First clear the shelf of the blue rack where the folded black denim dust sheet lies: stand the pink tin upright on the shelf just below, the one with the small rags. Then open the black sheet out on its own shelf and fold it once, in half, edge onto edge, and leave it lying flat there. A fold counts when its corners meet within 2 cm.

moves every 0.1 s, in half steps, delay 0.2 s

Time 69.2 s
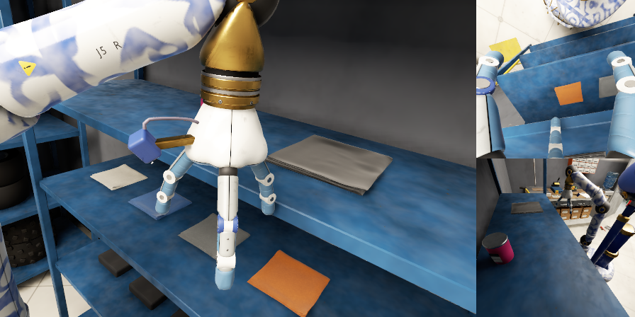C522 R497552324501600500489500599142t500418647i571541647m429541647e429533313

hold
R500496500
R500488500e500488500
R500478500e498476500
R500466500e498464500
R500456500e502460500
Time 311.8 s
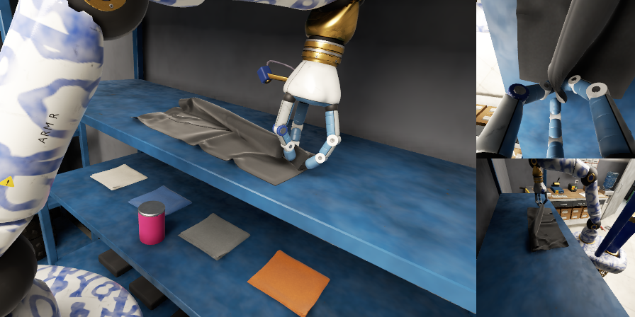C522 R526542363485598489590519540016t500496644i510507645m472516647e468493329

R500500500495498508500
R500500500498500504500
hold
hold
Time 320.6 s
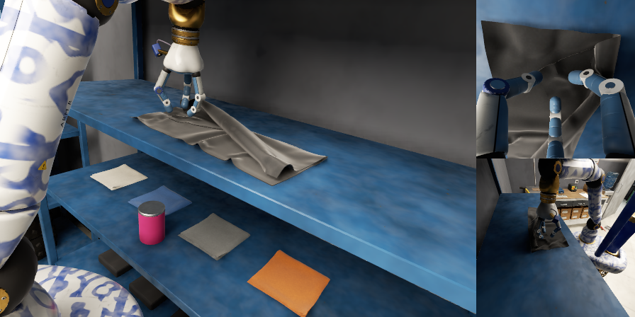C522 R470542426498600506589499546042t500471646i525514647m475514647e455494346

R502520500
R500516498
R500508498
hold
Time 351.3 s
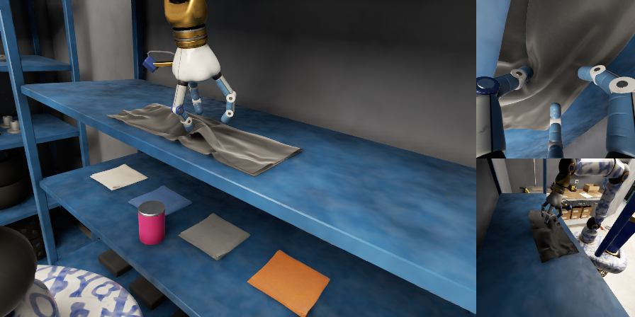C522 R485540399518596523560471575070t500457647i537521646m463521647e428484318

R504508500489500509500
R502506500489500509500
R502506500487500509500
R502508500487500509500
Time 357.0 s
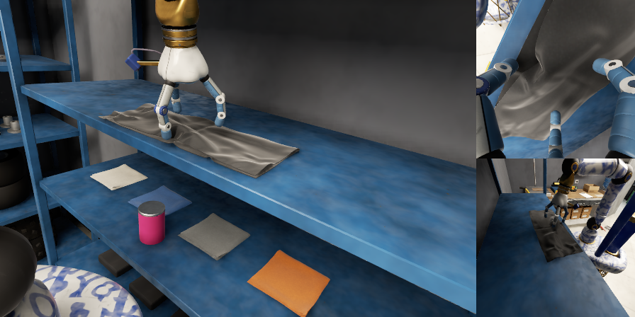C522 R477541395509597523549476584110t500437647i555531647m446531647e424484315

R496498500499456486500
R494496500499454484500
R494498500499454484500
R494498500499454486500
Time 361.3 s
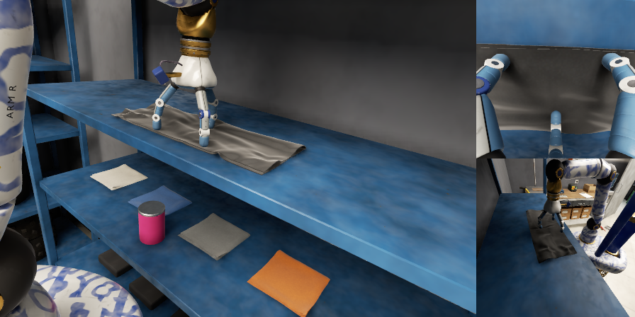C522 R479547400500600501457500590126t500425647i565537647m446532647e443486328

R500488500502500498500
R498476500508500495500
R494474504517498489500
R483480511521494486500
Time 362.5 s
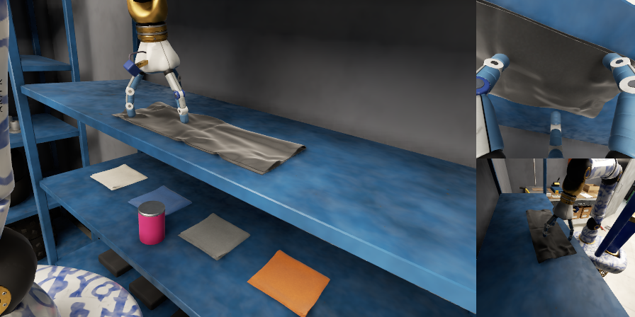C522 R458541419514597519428497569127t500425647i566538647m445532647e437485327

R479498516502490496500
hold
hold
hold
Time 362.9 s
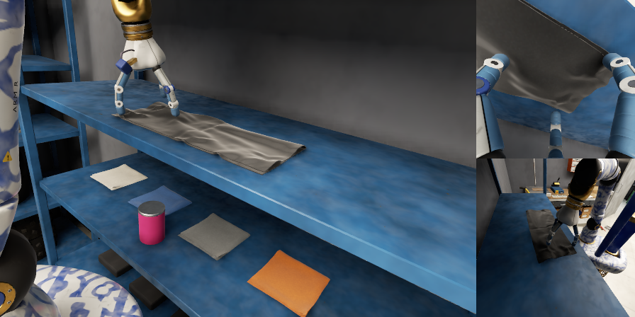C522 R453540423515597521422498562127t500425647i566538647m445532647e438485329

R500500500
Rt500505500i498499500m502499500
R500500502500502502500t500510500i493496500m507496500
R500500504t500513500i490494500m510494500
R500500504500504500500t500511500i490495500m510494500
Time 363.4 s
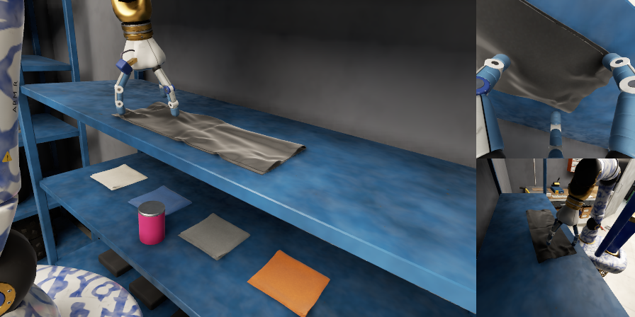C522 R453540423514597521422498563120t500430647i563537647m447531647e438485330

R498500504502504500500t500507500i491495500m510494500
R498500504502504500500t500505500i490494500m510494500
R500500504500504500500t500505500i490494500m504497500
R500500504500504502500t500507500i490494500m504497500
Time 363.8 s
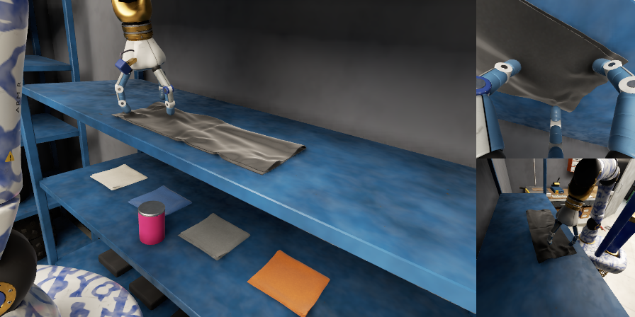C522 R452540424514597522424497565094t500441647i551530647m459524647e438486330

R500500504500504502500t500509500i490494500m503498500
R500498502500504500500t500509500i490494500
R498500504502504500500t500509500i496498500
R498500504502504500500t500505500i496498500
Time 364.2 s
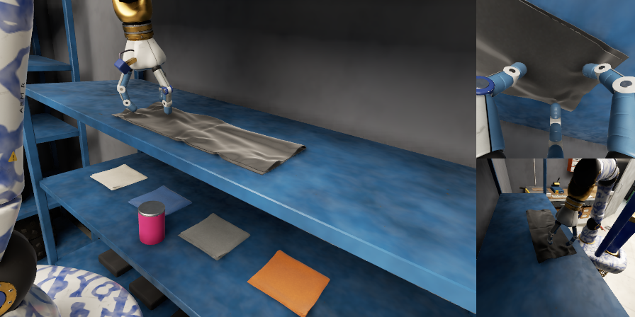C522 R452540425515597521426497567075t500451647i540523647m463521647e439486331

R498500504500504502500t500505500
R500500504500504502500t500503499i496497499m504498499
R500500504500504500500t500508498i489493497m511494497
R498498504502504500500t500501500i499500500m500501500
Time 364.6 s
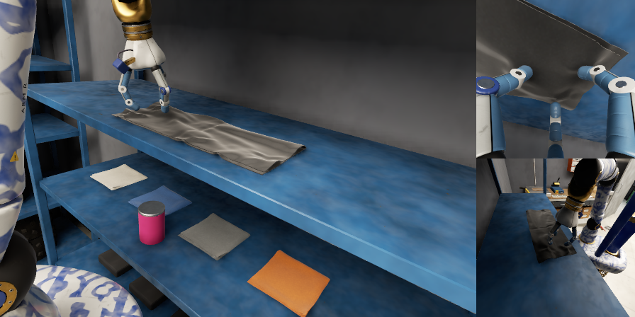C522 R452540426514597521428496569067t500458647i536521647m465520647e439486332

R498498504502504500500i502502501m497502501
R500500504500504502500
R500500504500504502500t500499500
R500500504500504500500
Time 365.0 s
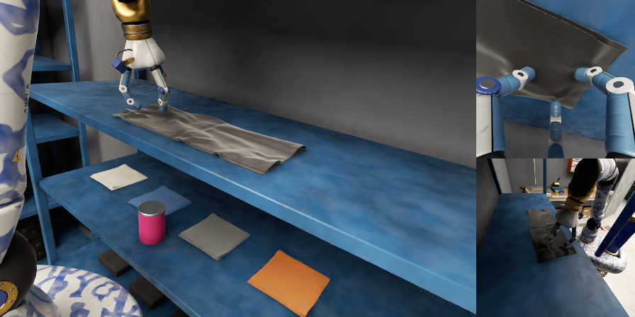C522 R452540427514597521430495571064t500459647i534520647m466520647e440486333

R498500504502504500500
R498500504502504502500
R500500504500504502500
R500500504500504500500
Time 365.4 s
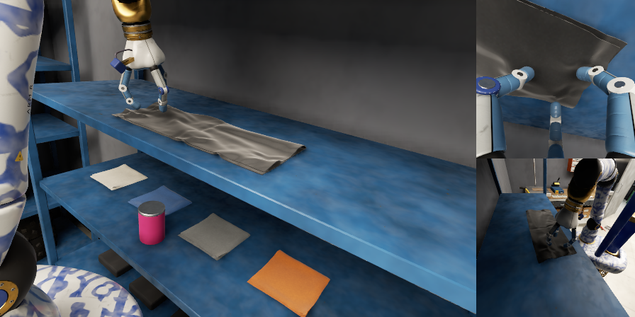C522 R451540428514597521432494573066t500459646i535521647m465520647e440487334

R500500504502504500500
R498498504502504500500
R498498504500504502500
R500500504500504502500
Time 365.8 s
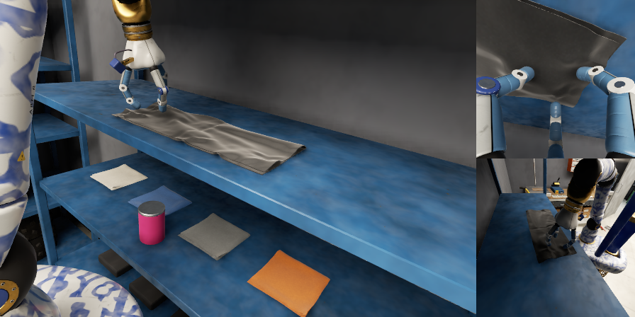C522 R451540429515597522434493575066t500459646i535521647m465520647e440487334

R500500504502504502500
R500500504502504500500
R498500504500504500500
R498500504500504502500
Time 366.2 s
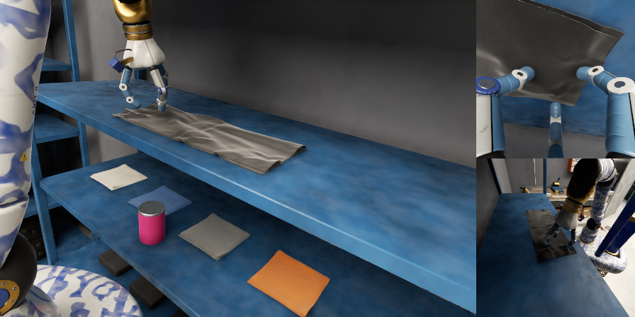C522 R451540430514597522437492577066t500459646i535521647m465520647e441487336

R500500504
R500500504500504502500
hold
R500502502498502504500
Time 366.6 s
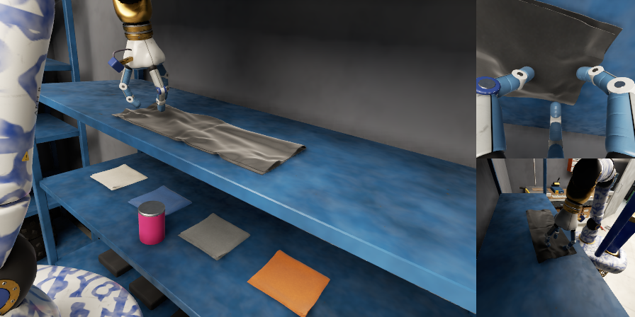C522 R451540430514597521439491579066t500459646i535521647m465520647e441487336

R500502502494502506500
R502504502492500505500
R502506502492500505500
R500504500492500505500
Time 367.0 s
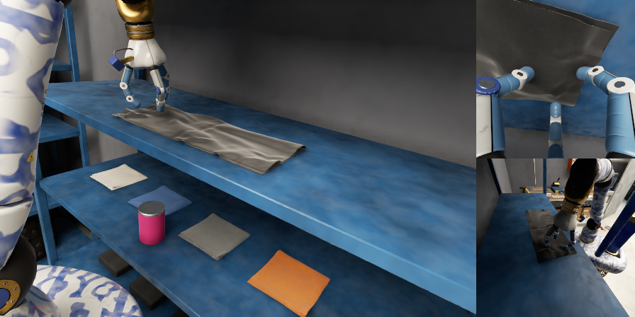C522 R451541431511598517440493580066t500459646i535521647m465520647e443489340

R500504500492500505500
R500504502492500505500
R500506502492500505500
R502504502492500505500
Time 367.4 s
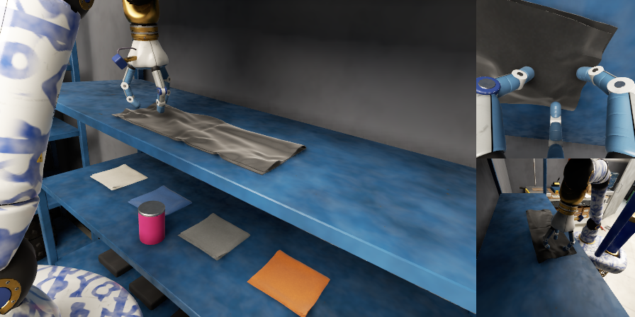C522 R450542431507599511441495580066t500459646i535521647m465520647e446491344

R502504502492500505500
R500506502490500505500
R500506500490500505500
R500510500492500505500
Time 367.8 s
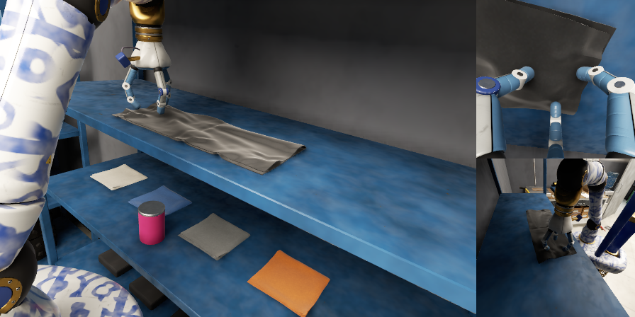C522 R450543431503600505441498581066t500459646i535521647m465520647e448493348

R500514500
R500514500498500502500
R500514500
hold
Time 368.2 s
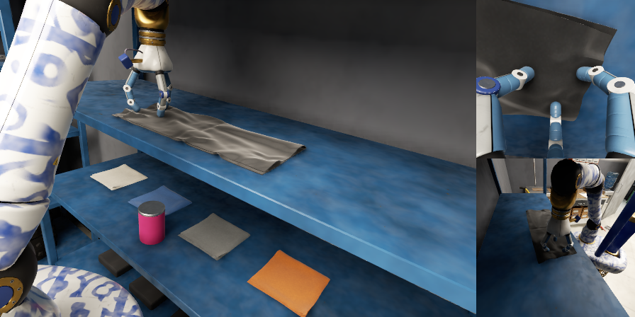C522 R451545431501600501441500581066t500459646i535521647m465520647e449494351

hold
Ri501500500
hold
Rm490506500
Rm479512500
hold
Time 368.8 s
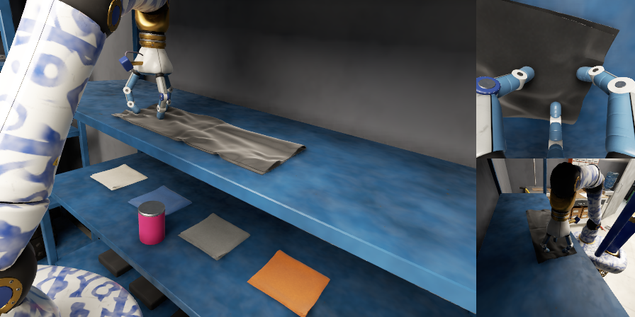C522 R450546431500600501441500581066t500459646i535521646m464521646e449495351

hold
R502504502m488507499
hold
hold
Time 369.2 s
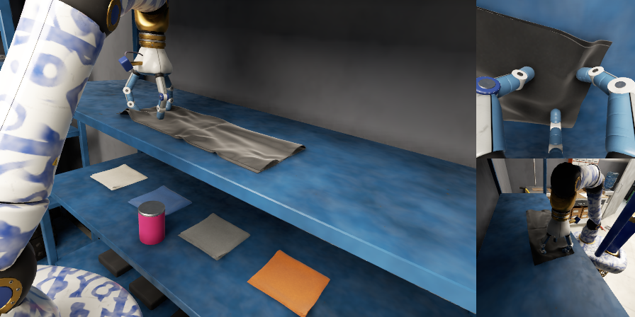C522 R450546431500600501441500581077t500459646i534521646m449530647e449494351

Rm493504500
R500504500
hold
hold
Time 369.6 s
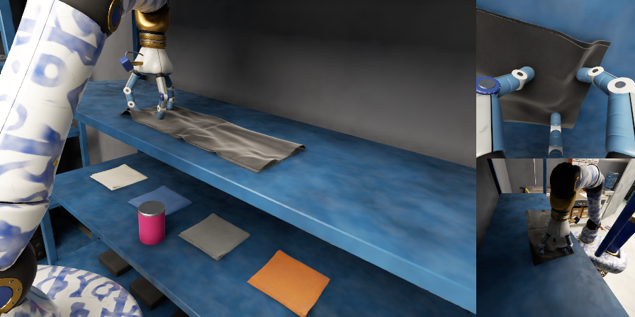C522 R451546431500600501441500581083t500459646i534521646m441534647e449495351

Ri510504501
Ri518509501
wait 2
Ri509504500
hold
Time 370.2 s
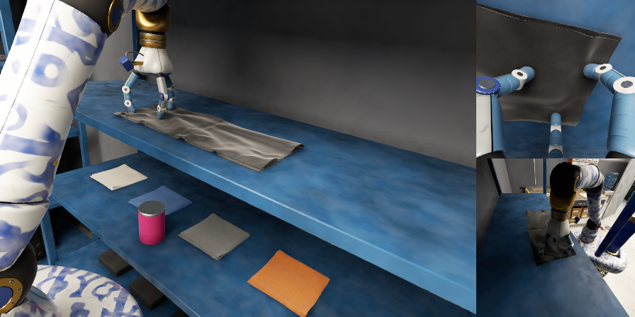C522 R451546431500600501441500581093t500459646i546528647m441535647e449495351

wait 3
R500494500502500496500
R498484500506500494500
R498480500509500493500
R500482498511500493500
R500488498510500495500
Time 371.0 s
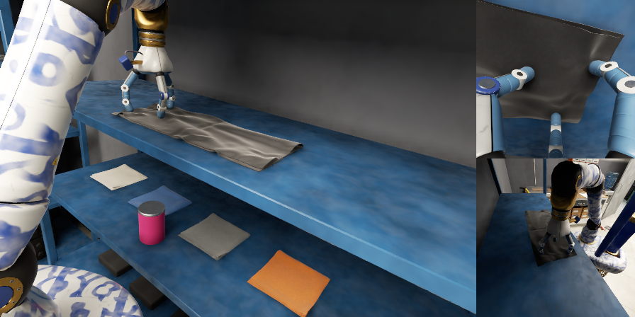C522 R450544431502600503441499581097t500459646i551530647m441535647e448493349

R500490498510500495500
R500494498510500495500
R500494498510500495500
R498494498508500495500
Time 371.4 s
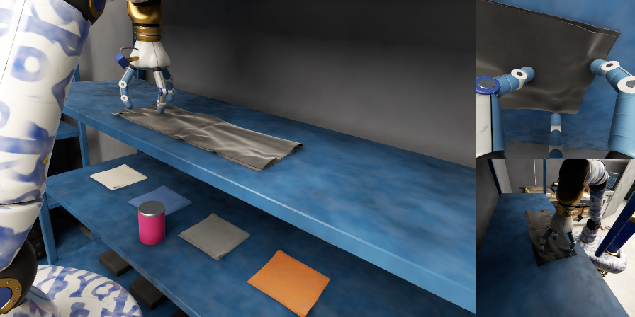C522 R451542431507599511441495581097t500459646i552530647m440535647e446491344

R498494500508500495500
R500496500
hold
hold
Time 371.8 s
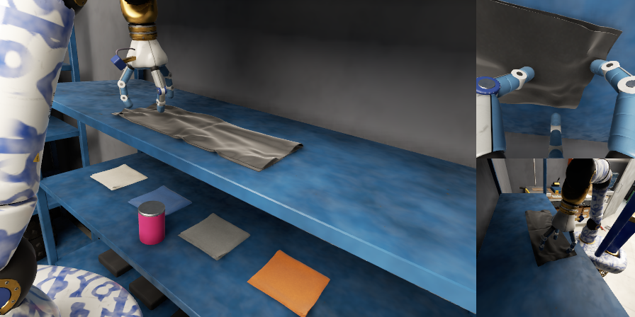C522 R450541431510598517441492580097t500459646i552530647m440535647e444489340

hold
R492496475508500495500t500485500i497498500m511493500
R486490449515500489500t500479500i502501500m506496500
R476482416517500483500t500478500i505503500m501499500
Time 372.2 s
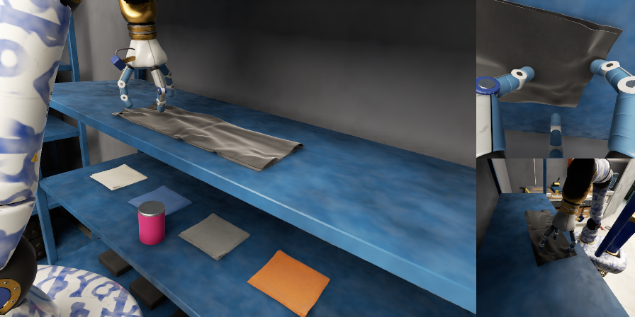C522 R450541430511597519441491580098t500456647i551530647m442534647e442488337

R474482402515500485500
R474486396500502494500
R476486396486500505500
R478486398481500511500
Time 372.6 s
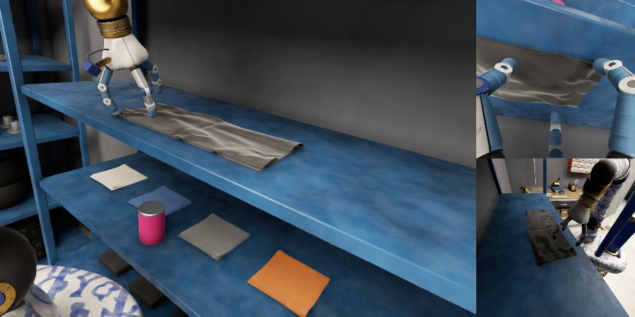C522 R445538411520594528440489579114t500435647i556532647m444532647e423484313

R476484396483500509500
R475480390487500507500
R476478392489500507500
R476476394489500507500
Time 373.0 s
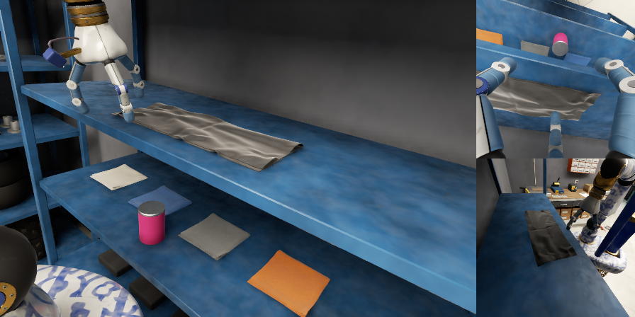C522 R441535388515597519440493580115t500434647i556533647m443533647e412487299

R476474398487500507500
R481476414487500507500
R487482437490500505500
R495490465
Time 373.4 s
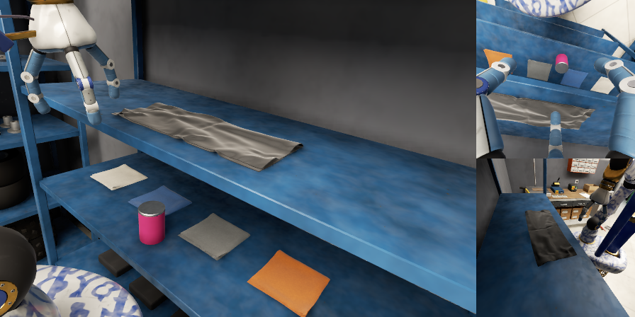C522 R436530367511598514441495580115t500434647i556533647m443533647e404493286

hold
hold
R500498502498500502500
hold
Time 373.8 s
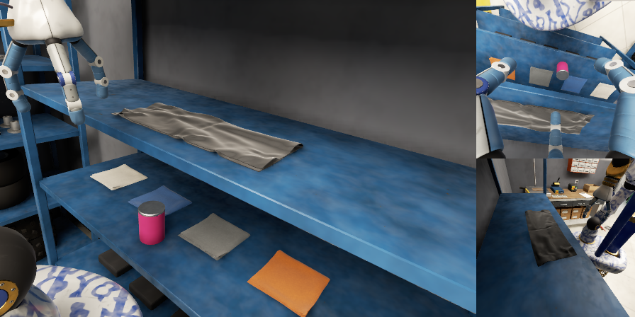C522 R435529363510599512441496580115t500434647i556533647m443533647e404494284

hold
hold
hold
hold
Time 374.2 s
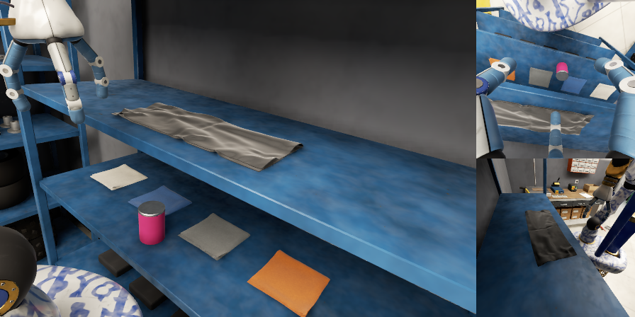C522 R435529363509599511441496580115t500434647i556533647m443533647e404493284

hold
hold
hold
hold
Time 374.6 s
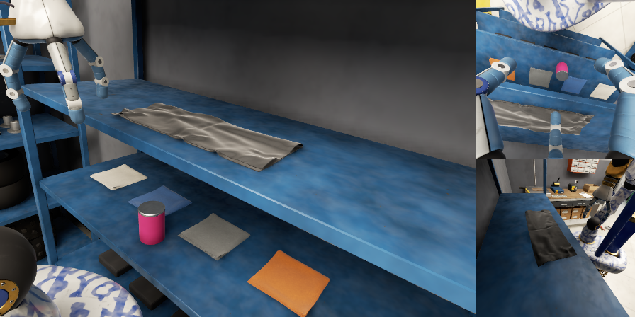C522 R435529363509599511441496580115t500434647i556533647m443533647e404493284

hold
hold
hold
hold
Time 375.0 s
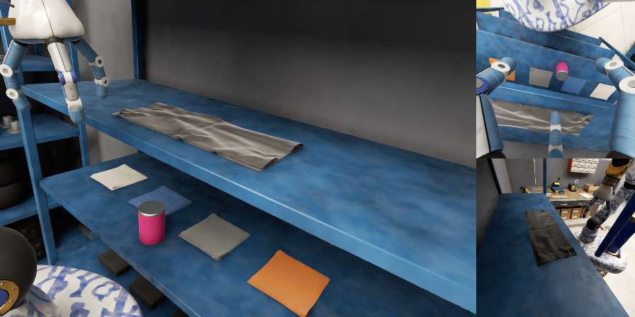C522 R435529363509599511441496580115t500434647i556533647m443533647e404493284

done
